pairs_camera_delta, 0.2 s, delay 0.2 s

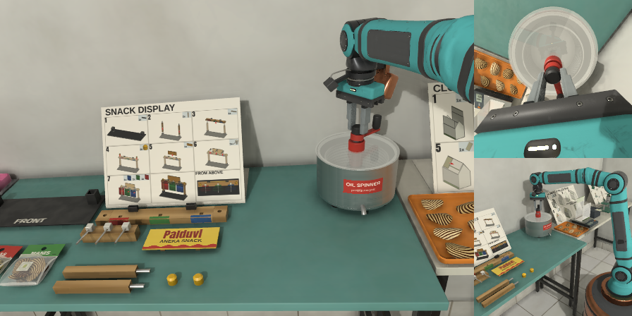R 312 -81 981, 11 87 48, -56 -35 75, 29. Camera 641, -11 -87 -48

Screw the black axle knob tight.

position x=+0 y=+0 z=+0 rotation rx=+5.6 ry=+45.2 rz=+25.2 grip=-5
